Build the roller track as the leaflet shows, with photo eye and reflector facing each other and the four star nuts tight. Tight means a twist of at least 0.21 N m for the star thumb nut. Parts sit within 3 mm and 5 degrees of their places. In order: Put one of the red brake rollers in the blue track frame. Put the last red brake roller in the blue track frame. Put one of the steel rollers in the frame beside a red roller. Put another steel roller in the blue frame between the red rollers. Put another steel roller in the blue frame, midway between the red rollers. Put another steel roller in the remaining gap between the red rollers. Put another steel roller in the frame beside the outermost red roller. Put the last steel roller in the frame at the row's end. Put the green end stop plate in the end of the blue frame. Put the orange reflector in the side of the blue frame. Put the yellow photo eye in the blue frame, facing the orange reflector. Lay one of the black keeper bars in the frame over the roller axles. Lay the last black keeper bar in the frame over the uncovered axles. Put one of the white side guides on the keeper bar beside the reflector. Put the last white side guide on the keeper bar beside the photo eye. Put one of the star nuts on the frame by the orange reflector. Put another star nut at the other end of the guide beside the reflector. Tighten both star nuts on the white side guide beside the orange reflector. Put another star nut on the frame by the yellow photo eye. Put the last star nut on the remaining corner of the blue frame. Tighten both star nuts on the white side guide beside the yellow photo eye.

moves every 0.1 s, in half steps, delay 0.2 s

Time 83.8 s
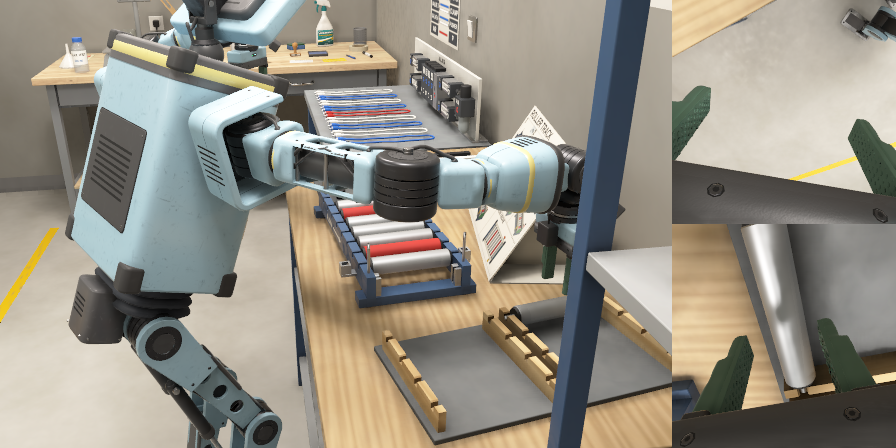C524 R595647513500600500529500404053e523588485 L440606705500600500446500416110e371579724

hold
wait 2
R500516500
R499534498
R499546498
R501550497
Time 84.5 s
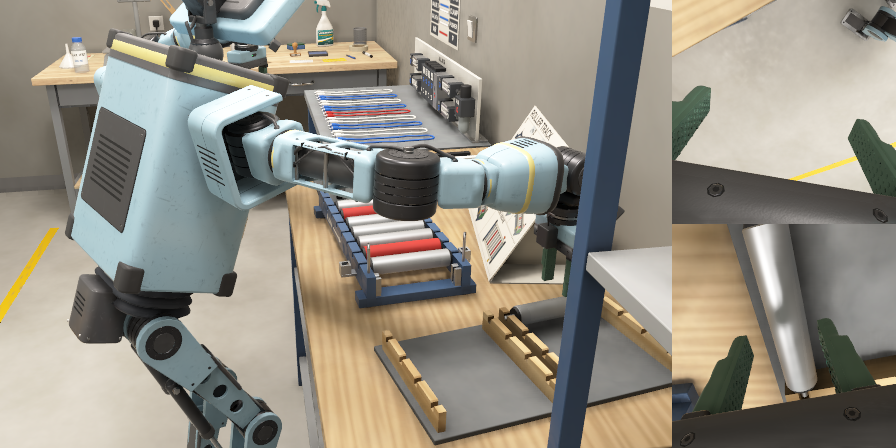C524 R595649513500600500529500404053e523587485 L440606705500600500446500416110e371579724

R499542498
R500530500
R500514500
R500504500
hold
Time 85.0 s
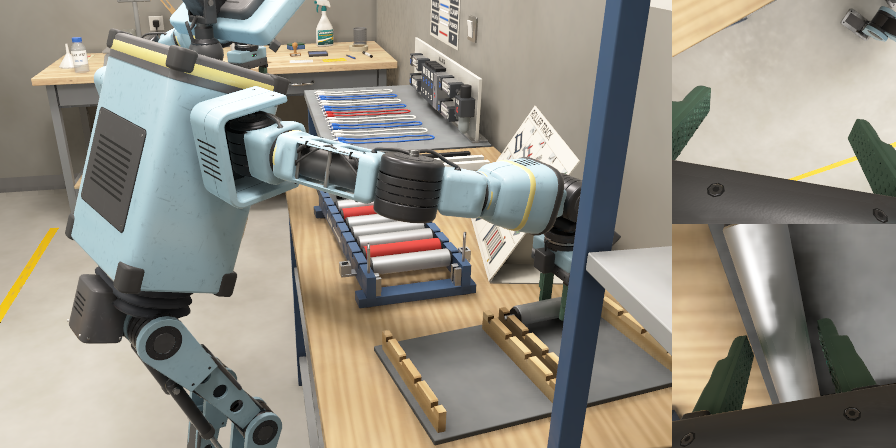C524 R595660513500600500529500404053e524589486 L440606705500600500446500416110e371579724

R500500500500500500474
hold
hold
hold
hold
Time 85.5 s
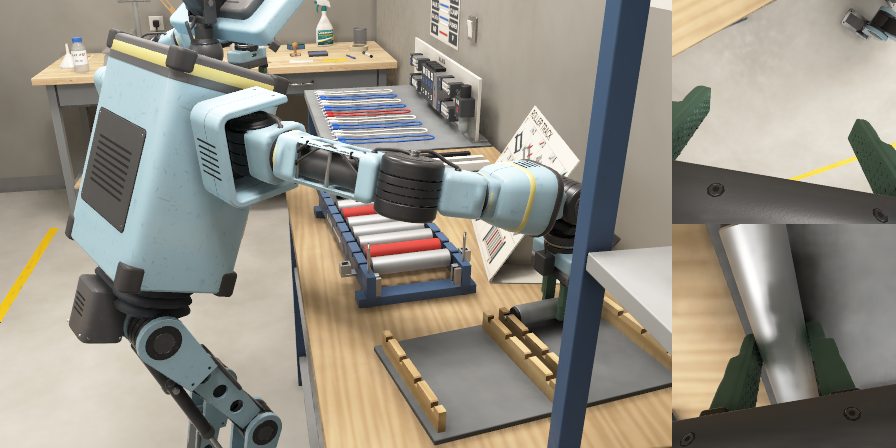C524 R595661513500600500529500404036e524589486 L440606705500600500446500416110e371579724

hold
R500476500
R500450500
R499422503
R496402505500502500500
R485396515500506500500
R469406531501508502500
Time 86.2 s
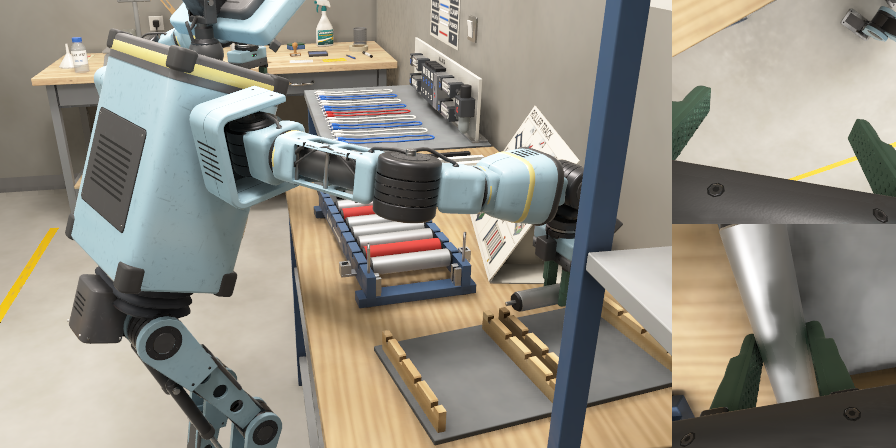C524 R595651513500600500529500404036e523588485 L440606705500600500446500416110e371579724

R449432548499514503500
R432458564498518501500
R425480571500520500500
R422492574501520502500
R421498577501518502500
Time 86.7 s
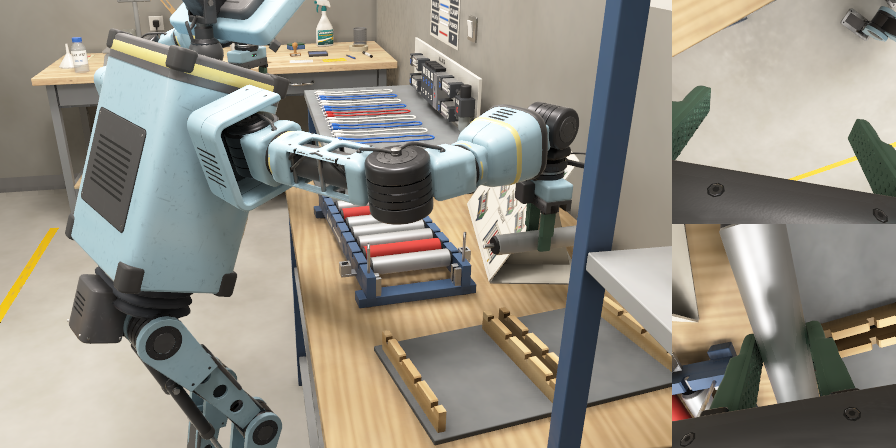C524 R584630523500600500519499402036e520586481 L440606705500600500446500416110e371579724

R425498580501516502500
R430498584501514502500
R434500588501510502500
R438500591e532482533
R441500593501502502500e539476542
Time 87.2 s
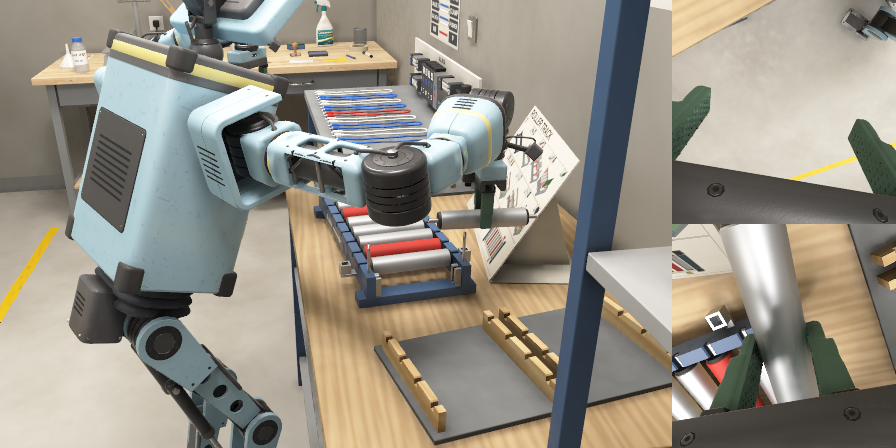C524 R564628544500600499503499400036e520586481 L440606705500600500446500416110e371579724

R448500597502500499500e545472553
R452502597500496500500
R456498599501492502500
R457500601501490502500
R458502598500490500500
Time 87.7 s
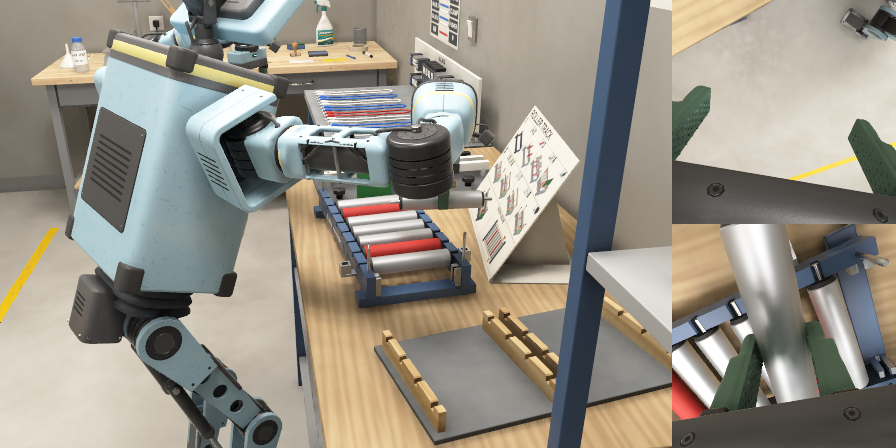C524 R549629569501600499502499400036e531580495 L440606705500600500446500416110e371579724

R458500598502492499500e534476588
R455500597503492501500e528478594
R453500598501492502500e524482599
R452500597500492500500e518486604
R452500597502492499500e510484602
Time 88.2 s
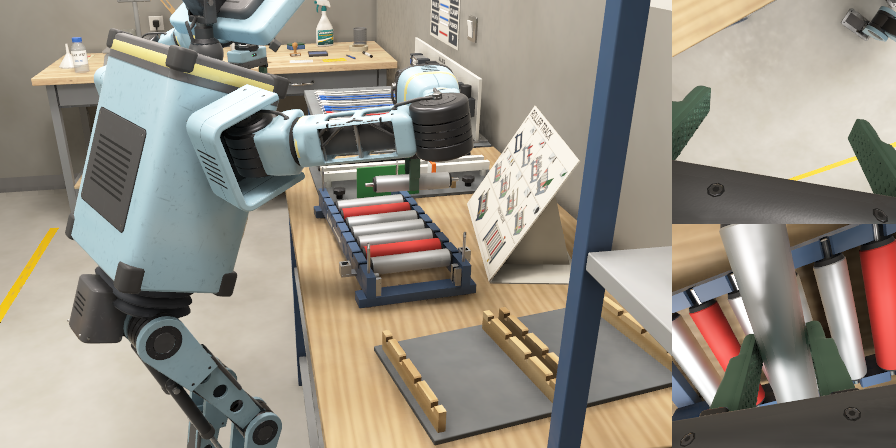C524 R537629596500600500510499401036e541574519 L440606705500600500446500416110e371579724

R451500595502494499500
R450500593500494500500
R450504593500494500500
R451512590500494500500
R461536574
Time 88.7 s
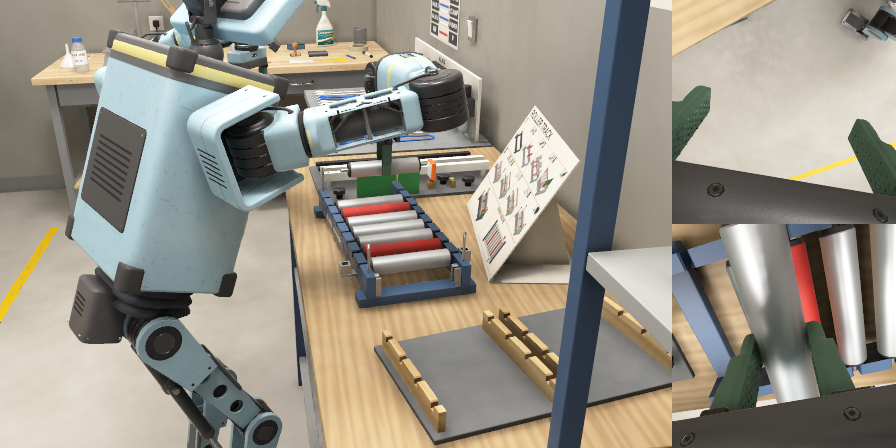C524 R524629623501600499517499401036e544571549 L440606705500600500446500416110e371579724

R473556551503498501500
R487556526503498501500e496526527
R498540505e499514510
R501520497
hold
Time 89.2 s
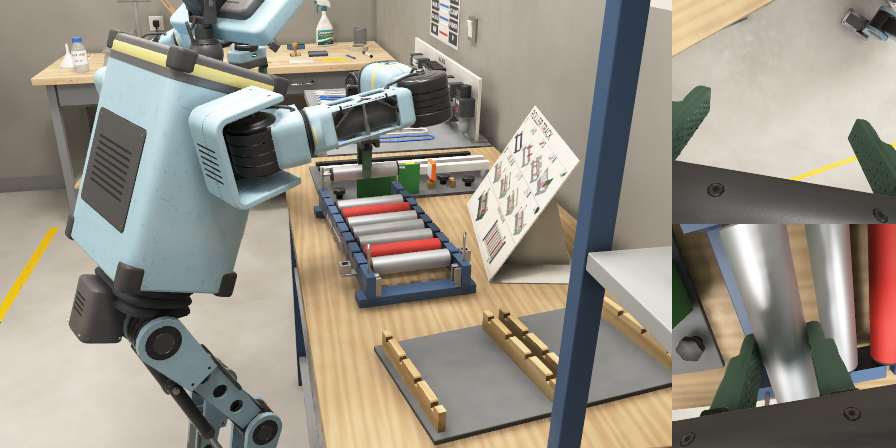C524 R514640640500600499520499402036e540576568 L440606706500600500446500416110e371579724

hold
hold
R500512500
R500528500
R500536500
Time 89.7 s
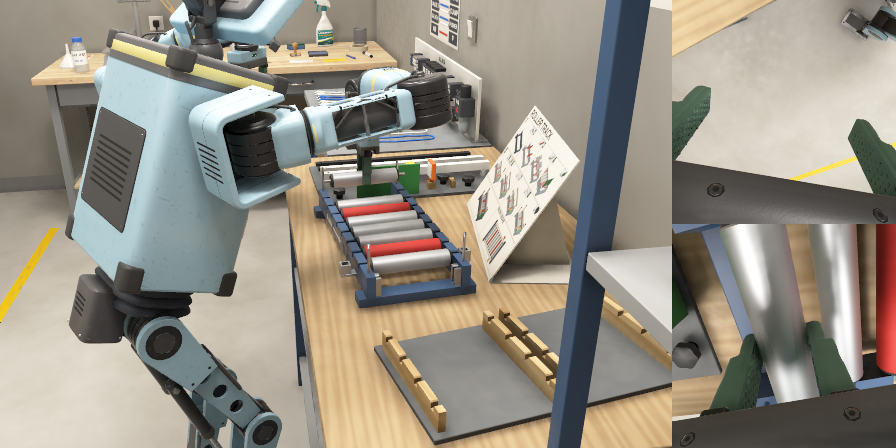C524 R515642640500600500520500402036e541577568 L440606705500600500446500416110e371579724

R500536500
R500532500
R500526500
R500520500
R500516500
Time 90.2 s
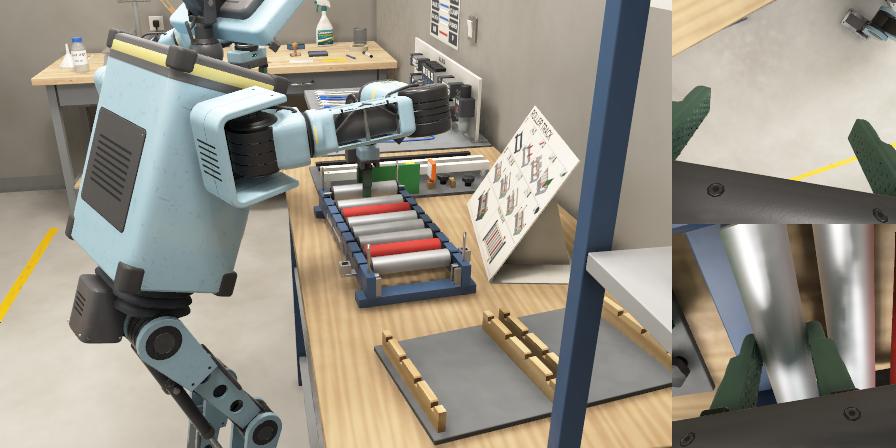C524 R515651640500600500520500402036e541582569 L440606705500600500446500416110e371579724

R500508500
R500502500
hold
hold
R500500500500500500510
R500500500500500500508
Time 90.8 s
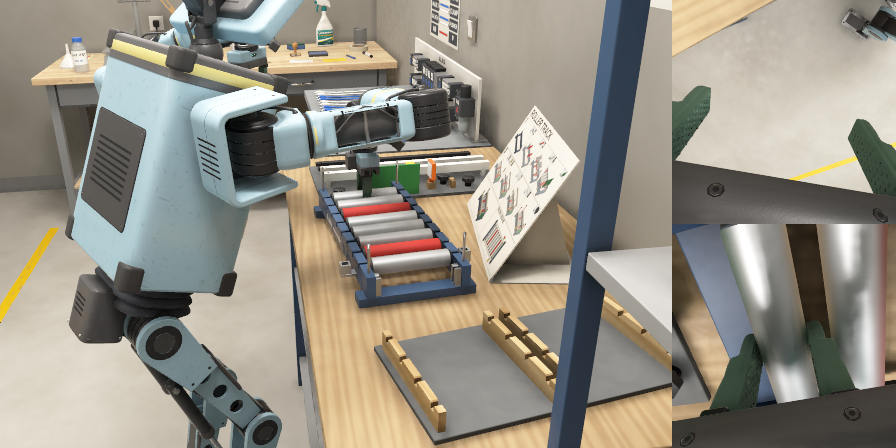C524 R515655640501600500520500402036e541584569 L440606705500600500446500416110e371579724

hold
hold
hold
hold
R500476500
R501448502
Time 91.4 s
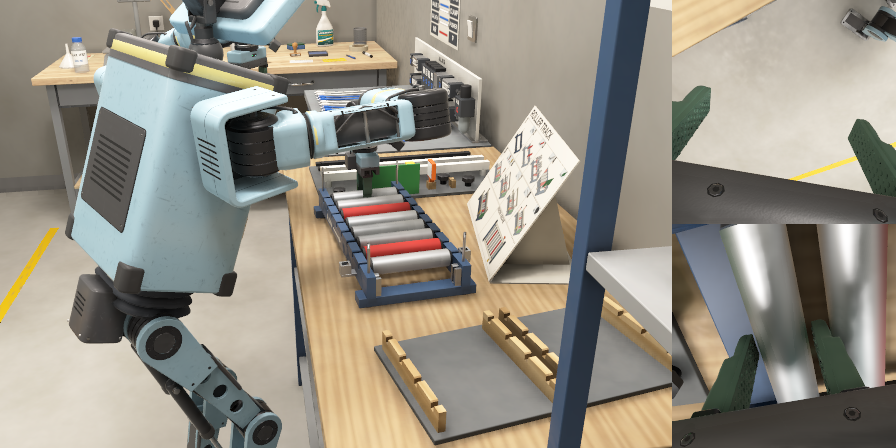C524 R515655640501600500520500402044e541584569 L440606705500600500446500416110e371579724

R506422511
R512410523
R526420552500504500500
R538444575498504501481e473476556
R546472589498504501500e466492571
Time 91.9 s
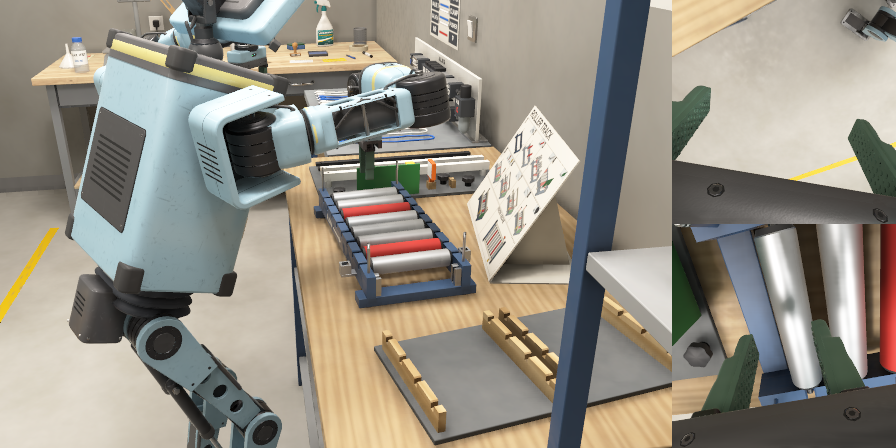C524 R517637644501600500520500402044e540576569 L440606705500600500446500416110e371579724

R549492594500506500500e459508579
R548510592502506499500
R542524582
R528534551501502497500
R512532523
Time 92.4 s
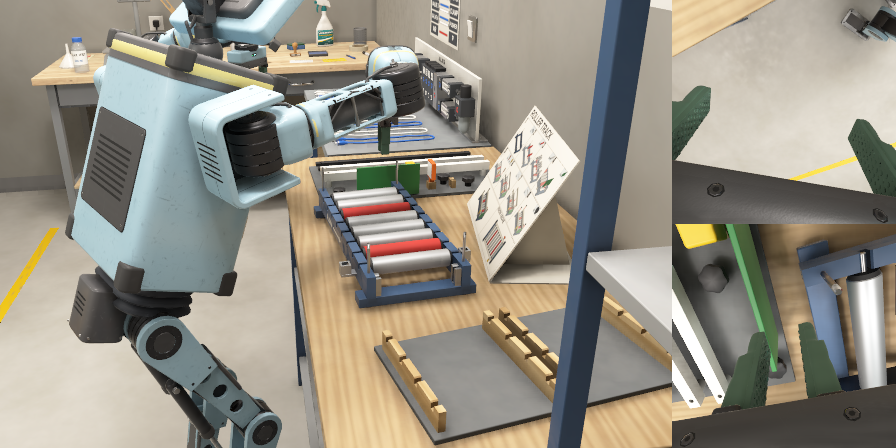C524 R529633668499600499515499401025e530576589 L440606705500600500446500416110e371579724

R506522506
hold
hold
hold
R500516500
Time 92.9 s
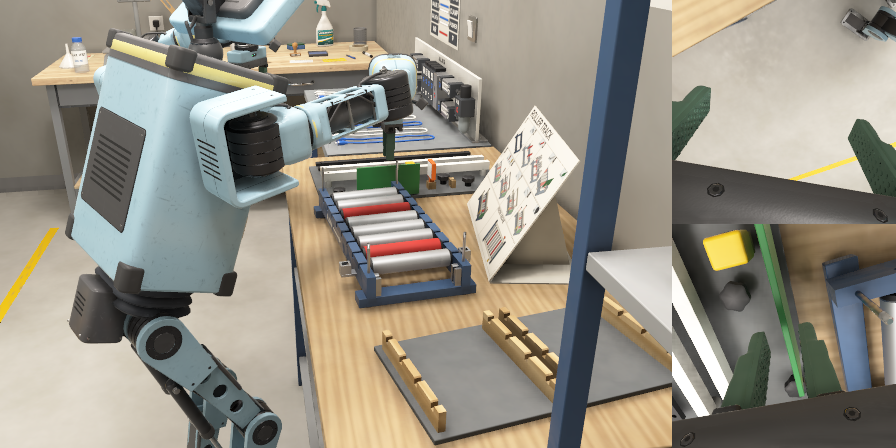C524 R532638673500600500515500401025e525580596 L440606705500600500446500416110e371579724

R500532500
R500546500
R500548500
R498540501
R500526500
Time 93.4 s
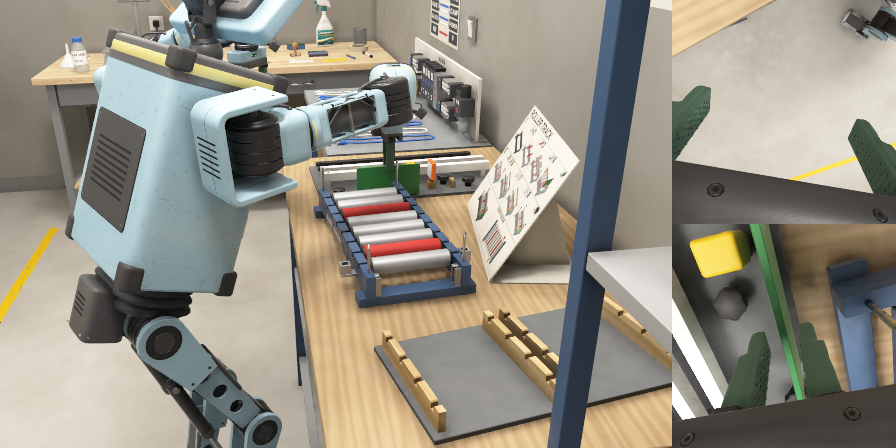C524 R532646673500600500515500401025e525584596 L440606705500600500446500416110e371579724

R500512500
hold
R500502500
R500502500500500500476
R500500500
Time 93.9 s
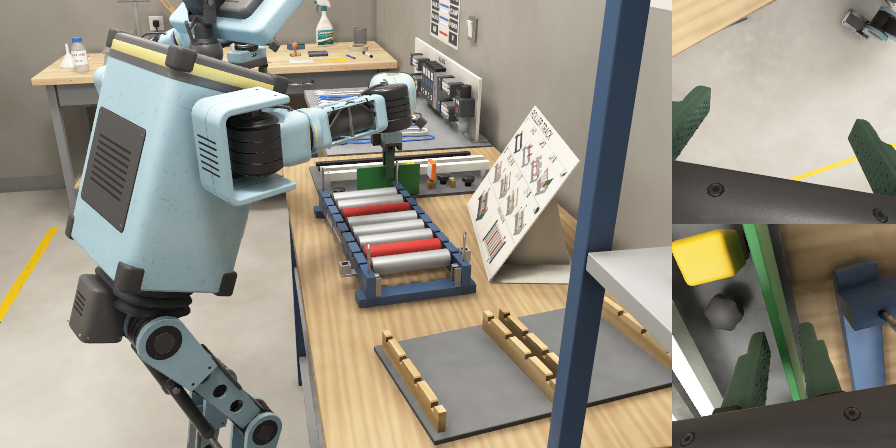C524 R532650673500600500515500401025e525587596 L440606705500600500446500416110e371579724

hold
hold
hold
hold
R500476500
R500450500
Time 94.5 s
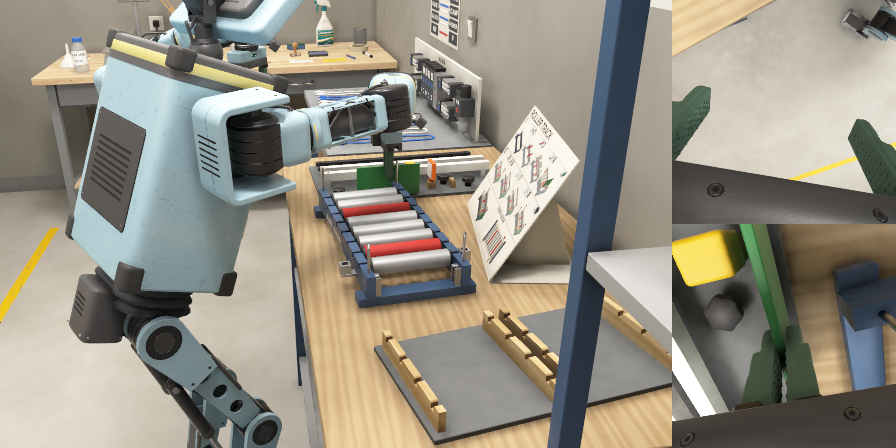C524 R532651673500600500515500401006e525587596 L440606705500600500446500416110e371579724

R500422500
R501402497
R501394486
R501402468
R501426440
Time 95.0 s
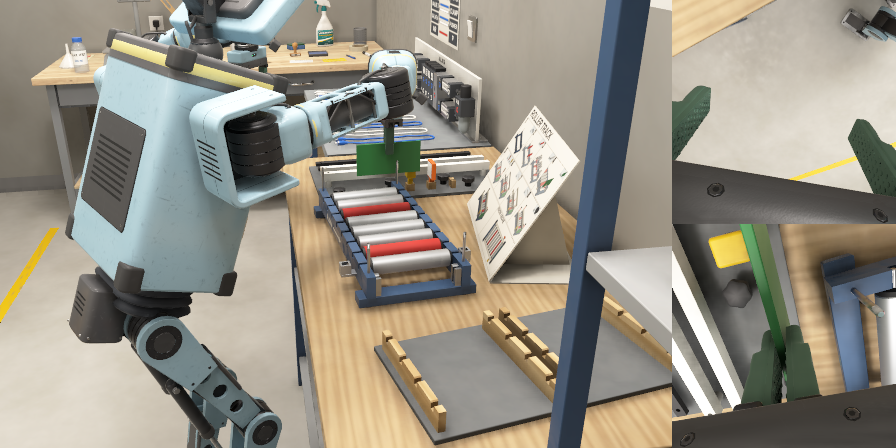C524 R532632672501600500515500401006e525579596 L440606706500600500446500416110e371579724

R502448417
R503474401499498503500
R503490393
R502500392e538490395
R502500392500498500500
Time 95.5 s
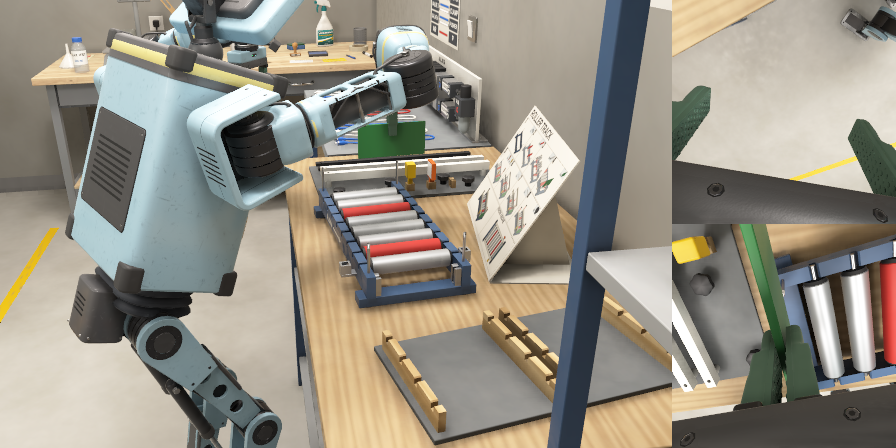C524 R532617652500600500516500401006e535568578 L440606705500600500446500416110e371579724

R502500392
R502502392
R503502393498498501500
R503502393
R502500392
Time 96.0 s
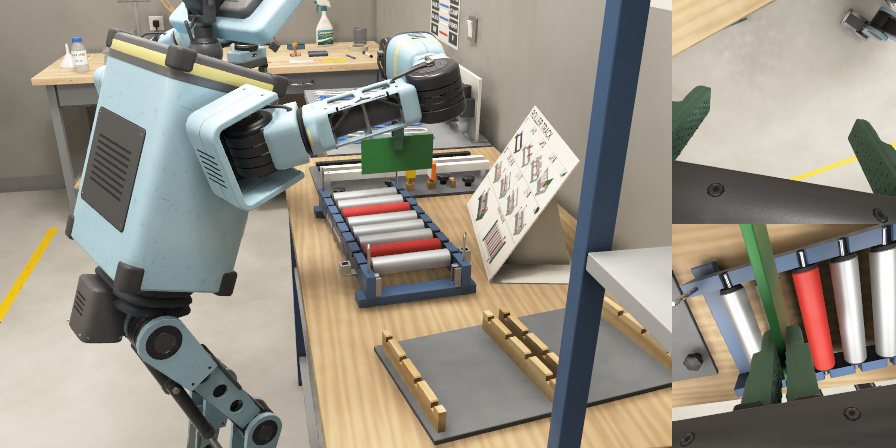C524 R533617622501600501517500401006e543567548 L440606705500600500446500416110e370579724

R502500392
R502500392498498501500e481514394
R502502392e474518394
R502502394499498503500e466524396
R503500393e455528397
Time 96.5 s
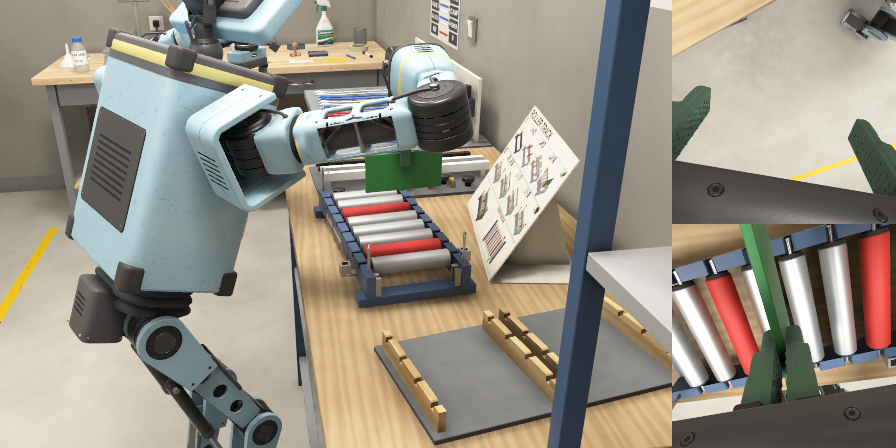C524 R534617593501600500518500402006e541571519 L440606705500600500446500416110e370579724

R502500392
R502500392498498501500
R503500393
R503502393
R503508396499498498500
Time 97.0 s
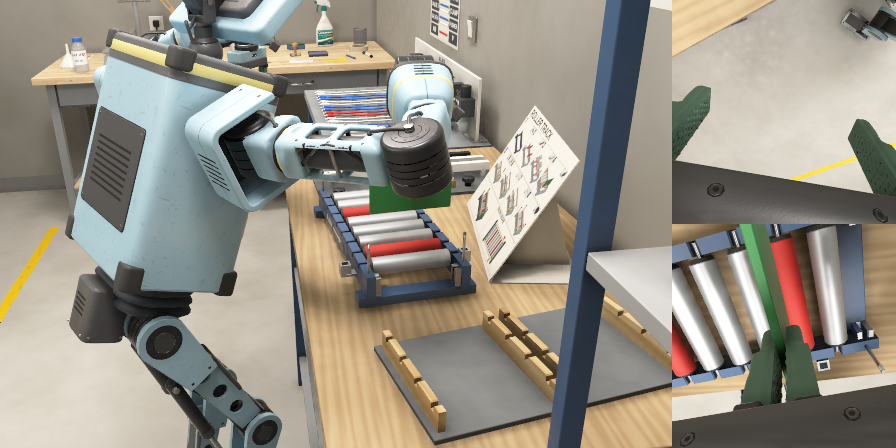C524 R535617563500600500519500402006e528579491 L440606705500600500446500416110e370579724

R502520403e422546433
R502550433e437540455
R502572467e458528473
R501564490e477514487 Le502502499
R499542498
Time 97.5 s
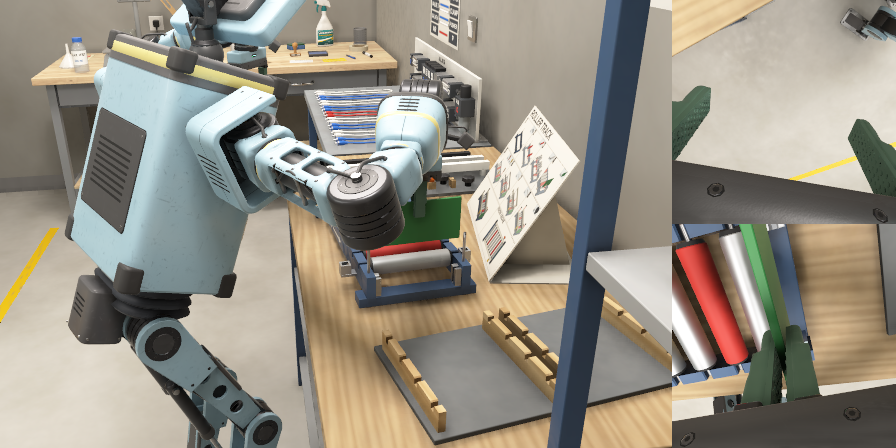C524 R535626540500600500520500402006e508591472 L440606705500600500446500416110e371580724

R500518500
hold
R500500500
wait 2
R501510502
R501520502
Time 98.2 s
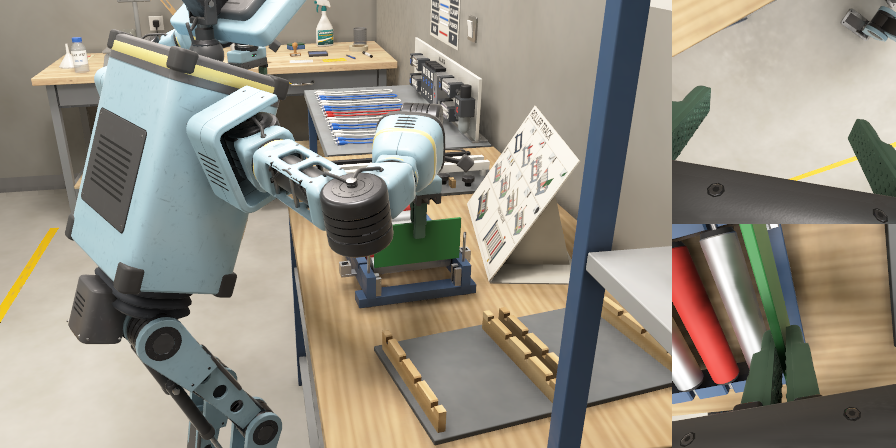C524 R536634539500600500520500402006e504593470 L440606705500600500446500416110e371580725

R502522499
R499520498
R500518500
R500514500
hold
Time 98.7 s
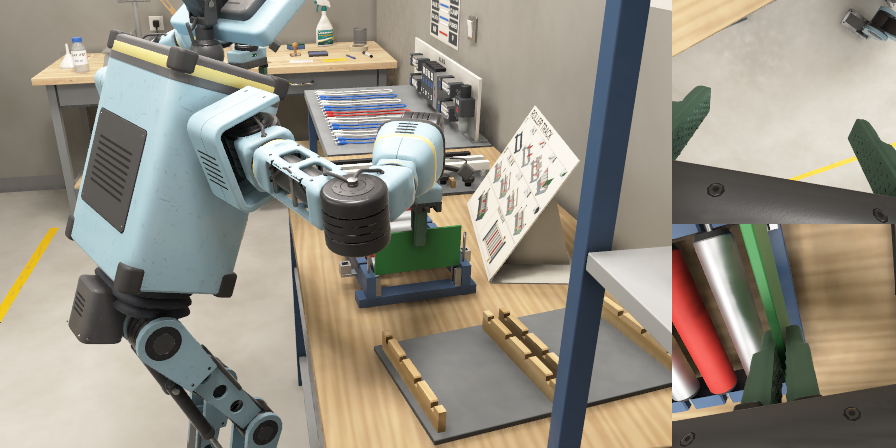C524 R536638539500600500520500402006e504593469 L440606705500600500446500416110e371580725

R500502500
hold
hold
R500514500
R500530500
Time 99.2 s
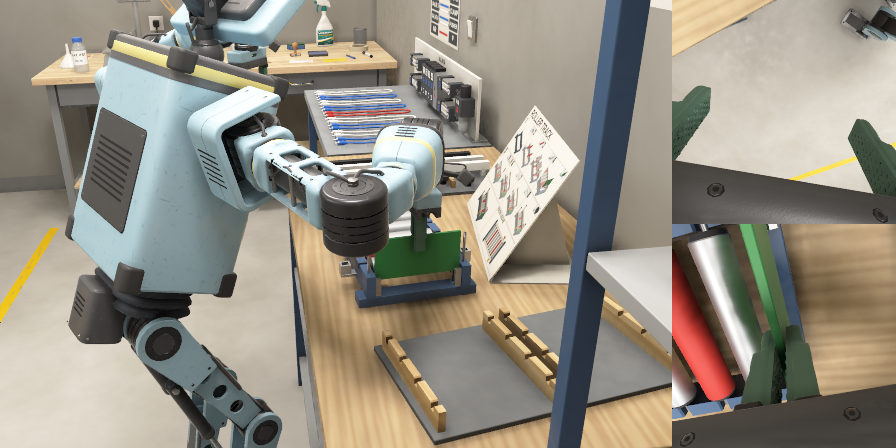C524 R536640539500600500520500402006e504593469 L440606705500600500446500416110e371580725

R500532500
R500524500
R500514500
hold
hold
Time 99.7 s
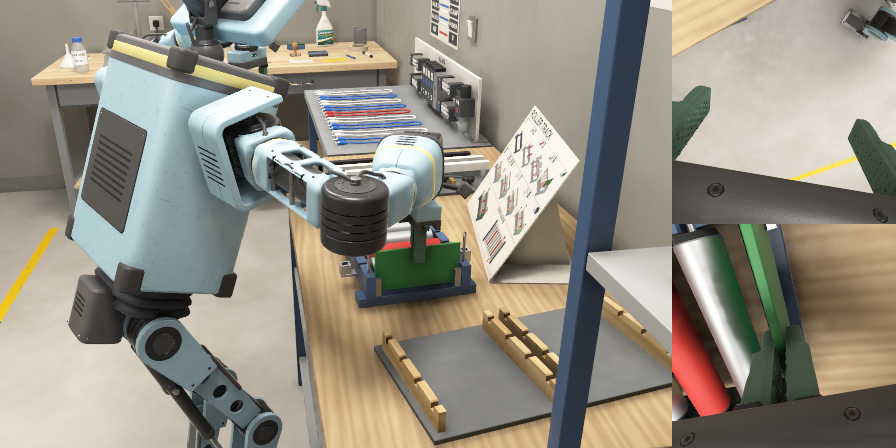C524 R536647539500600500520500402006e503593469 L440606705500600500446500416110e371580725

R500498500500500500514
hold
hold
hold
hold
hold
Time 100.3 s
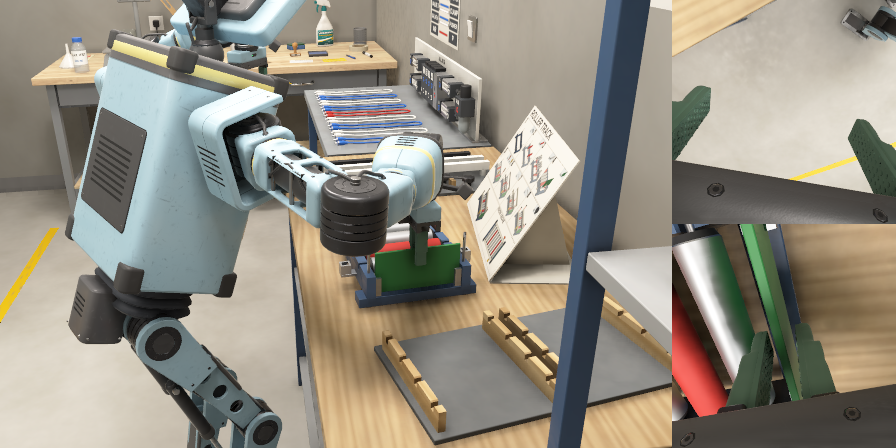C524 R536647539501600500520500402020e503593469 L440606705500600500446500416110e371580725

R500484500
R500464500
R500446500
R498438501e506502506
R500448500e508502507
R500468500e507500505
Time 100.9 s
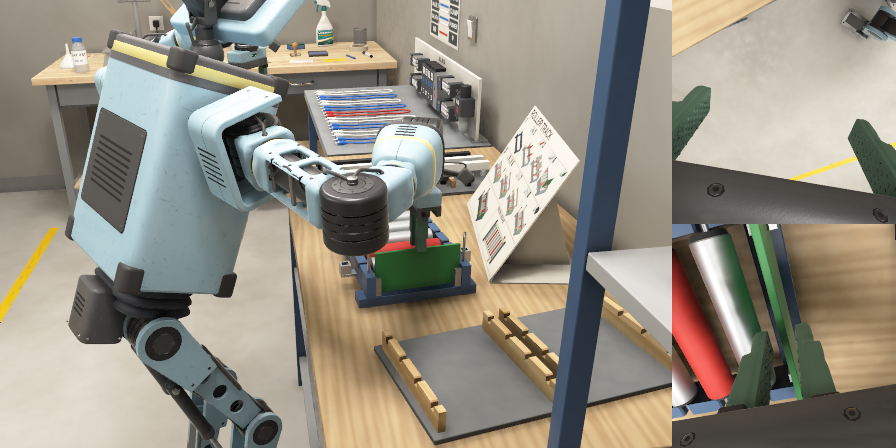C524 R536638539501600500520500402020e503592469 L440606705500600500446500416110e371580725

R500486500
hold
hold
hold
B500500497
B500500490
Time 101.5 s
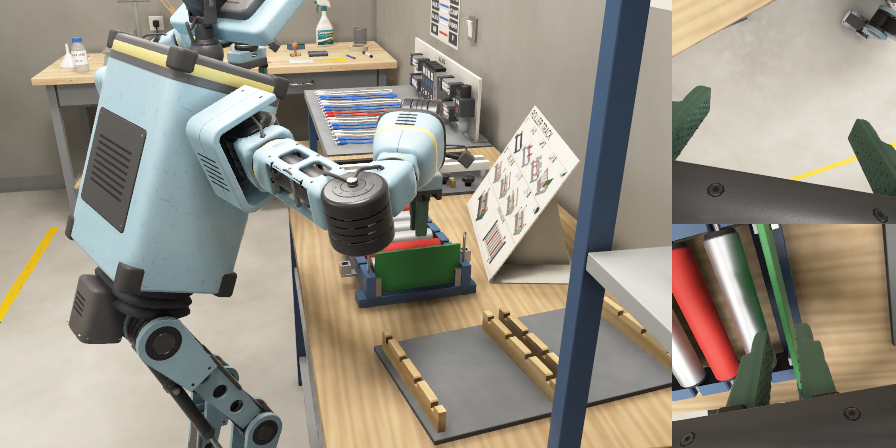C524 R536632539501600500520500402020e505593470 L440606705500600500446500416110e371580724

B501500480
B501500469
B501499459
B501499450
B501500442
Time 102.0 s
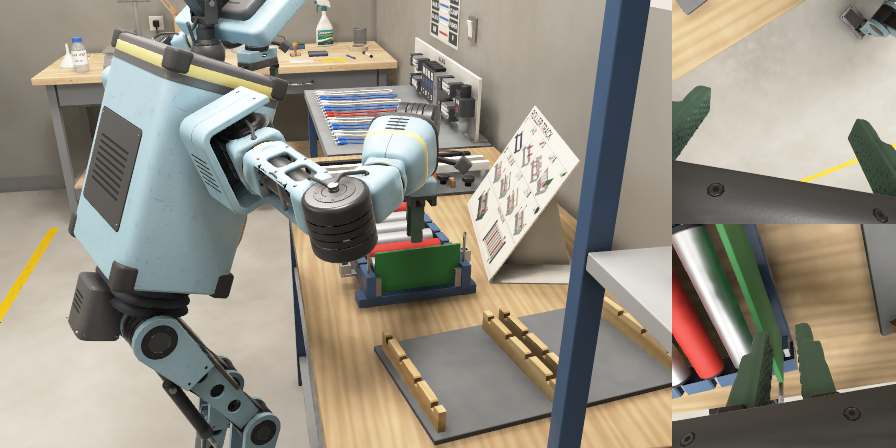C524 R532632531500600500513500401020e498593465 L449606703500600500440500420110e379580727

B501500435
B502499430
B502499426
B502500423
B502500422
